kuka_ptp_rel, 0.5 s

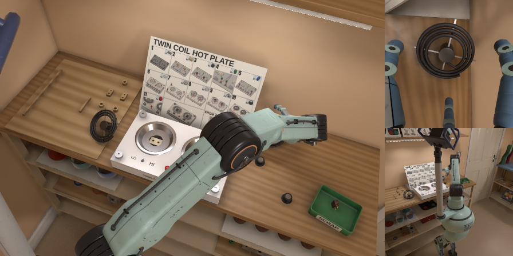R joints 36 46 70 48 52 -33, 612 -300 77, 50 28 -82, 78 -56 28, 142, tips 0 -83 146, 72 41 146, -72 42 146. Torso joints 275. Base. Camera -177 -218 1030, 57 17 -80, 35 -94 5

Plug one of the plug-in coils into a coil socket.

PTP_REL {A1 -2.44, A2 2.53, A3 -0.11, A4 1.45, A5 -2.97, A6 -0.91}
